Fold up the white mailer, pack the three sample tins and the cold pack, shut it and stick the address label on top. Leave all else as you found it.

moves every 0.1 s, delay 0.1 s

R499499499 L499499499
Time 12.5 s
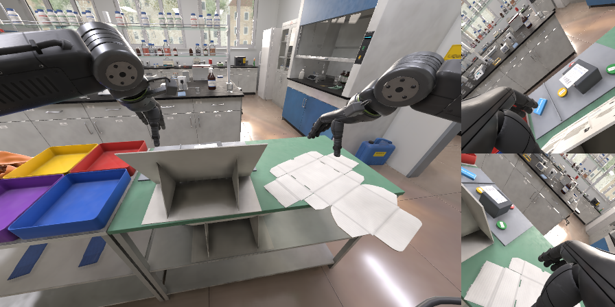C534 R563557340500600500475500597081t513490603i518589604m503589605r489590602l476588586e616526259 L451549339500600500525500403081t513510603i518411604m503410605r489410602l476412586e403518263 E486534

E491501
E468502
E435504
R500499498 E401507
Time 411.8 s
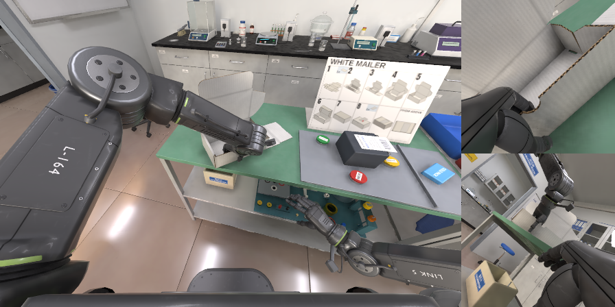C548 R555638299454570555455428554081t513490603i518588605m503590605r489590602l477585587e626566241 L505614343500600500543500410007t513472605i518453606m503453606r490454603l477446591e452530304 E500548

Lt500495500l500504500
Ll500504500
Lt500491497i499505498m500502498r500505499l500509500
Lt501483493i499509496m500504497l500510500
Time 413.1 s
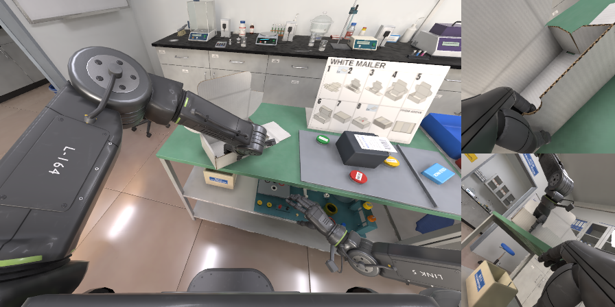C548 R555638299454570555455428554081t513490603i518588605m503590605r489590602l477585587e626566241 L505614343500600500543500410000t514468604i520458605m504458605r490459602l477460592e452530304 E500548

L486499500500509500500
L482499499500512500500
L480499499500513500500i496514494e470500500
L480499498500514500500e465505501
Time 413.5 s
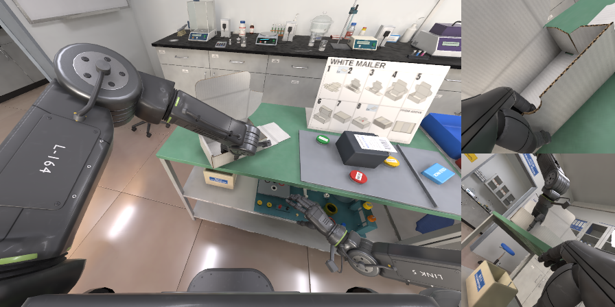C548 R555638299454570555455428554081t513490603i518588605m503590605r489590602l477585587e626566241 L500614343499600500534500406000t514468604i520458605m504458605r490460602l477460591e445529304 E500548

L481500499500514500500e463511501
L482499499500515500500e463512500
L483499499500515500500
L484499499500515500500
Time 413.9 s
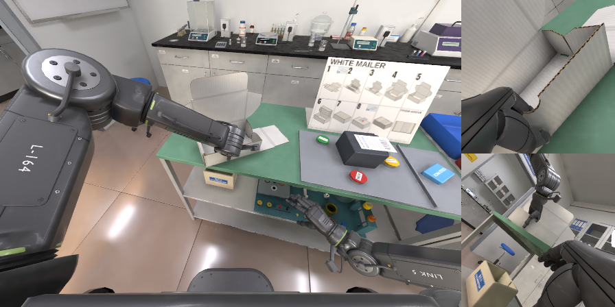C548 R555638299454570555455428554081t513490603i518588605m503590605r489590602l477585587e626566241 L495614343499600500520500402000t514468604i517457606m504458605r490460602l477460591e436531304 E500548

L484499499500514500500
L484499499500514500500
L485500498500514500500
L486500498500514500500
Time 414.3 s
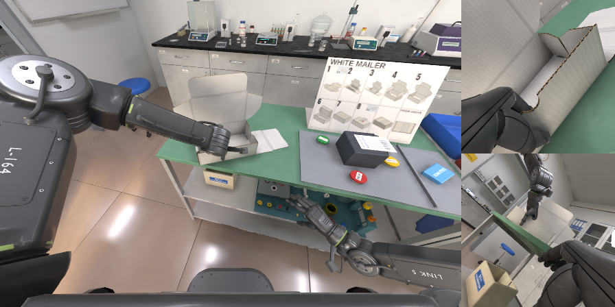C548 R555638299454570555455428554081t513490603i518588605m503590605r489590602l477585587e626566241 L490614343499600500503500400000t514468604i517457606m504458605r490461602l477460591e427532302 E500548

L487500498499514500500
L487500498499515500500m500504498r500501500e477505493
L489500498500515500500e475509493
L490500498500515499500
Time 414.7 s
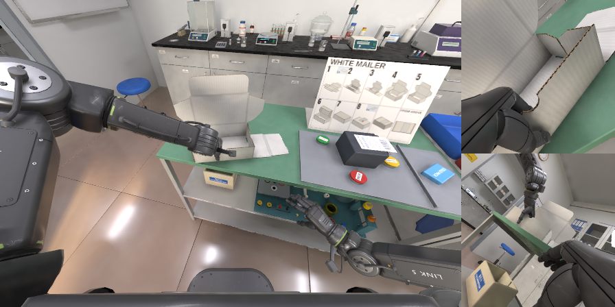C548 R555638299454570555455428554081t513490603i518588605m503590605r489590602l477585587e626566241 L486614342499600500487500401000t514468604i517457606m504459605r490461602l477460591e420532300 E500548

L490500499500514499500
L491499499500514500500
L491499499500514500500e484504493
L492499499500515500500e482508492
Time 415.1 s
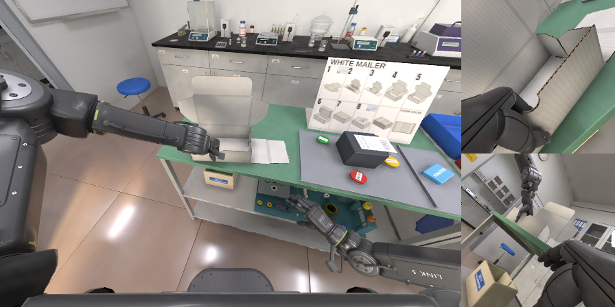C548 R555638299454570555455428554081t513490603i518588605m503590605r489590602l477585587e626566241 L482615342500600500468500405000t514468604i517457606m503459605r490461602l477460591e411534297 E500548

L492499498500515500500
L493499498500514500500
L494498498500512500500e490502495
L496499499500510500500
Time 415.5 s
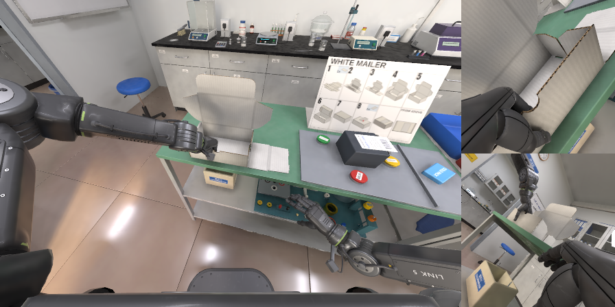C548 R555638299454570555455429554081t513490603i518588605m503590605r489590602l477585587e627566241 L480614342500600500453500412000t514468604i517457606m503459605r490461602l477460591e407535294 E500548

L497499499t500476489i499516493m500503499
hold
hold
hold
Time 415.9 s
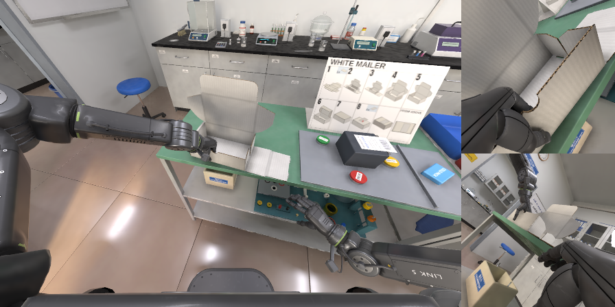C548 R555638299454570555455428554081t513490603i518588605m503590605r489590602l477585587e626566241 L479614342500600500447500415000t514468604i518457606m503459605r490461602l477460591e405536294 E500548

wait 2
L499500499500502500500
L500500499500504500500
L500500499500507500500e497503499
L500500499500510500500
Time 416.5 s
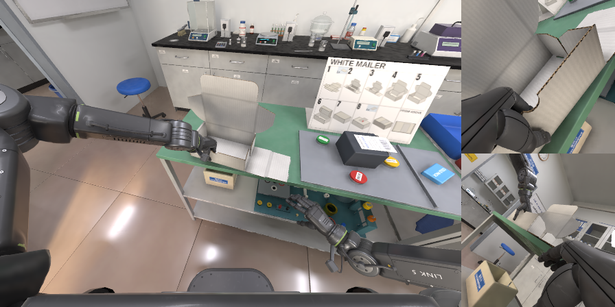C548 R555638299454570555455428554081t513490603i518588605m503590605r489590602l477585587e626566241 L479614342500600500445500417000t514468604i518457606m503459605r490461602l477460591e405536294 E500548

L500500498500512500500e495505498
L500499498500512500500
L500499499500512500500e495506498
L499499499500511500500
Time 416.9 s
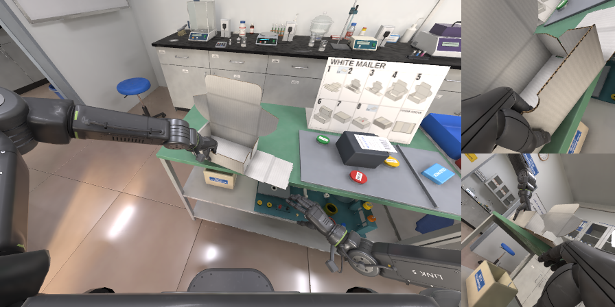C548 R555638299454570555455429554081t513490603i518588605m503590605r489590602l477585587e626566241 L480614341499600500435500424000t514468604i518457606m503459605r490461602l477460591e404537293 E500548

L500500499500510499500e496507499
L500499499500508499500
Lt499476489m501503498e498506500
hold
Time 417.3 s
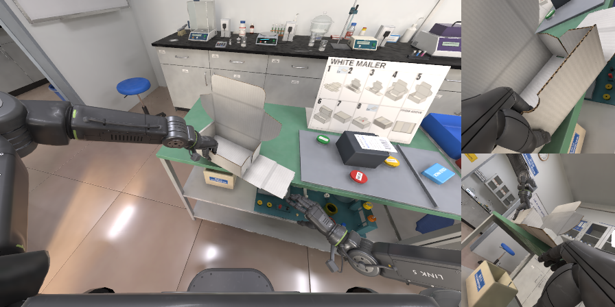C548 R555638299454570555455428554081t513490603i518588605m503590605r489590602l477585587e626566241 L480614342500600500427500432000t514468604i518457606m503459605r490461602l477460591e403539293 E500548

L499500499
hold
hold
hold
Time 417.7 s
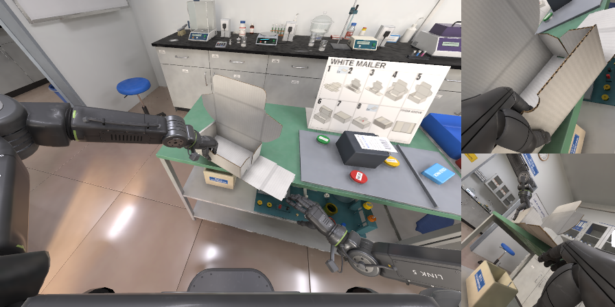C548 R555638299454570555455428554081t513490603i518588605m503590605r489590602l477585587e626566241 L480614342500600500426501433000t513468604i518457606m504458605r490461602l477460591e402540293 E500548

Lt499482492i499512495m500502499
Lt499494498i500504499m500501500r500501500
Lt500501500i499500500m500499500r500499500l500499500
Lt500501500i499499500m500499500r500498500l500498500
Lt500501500i500498501m500498500r500497500l500497500
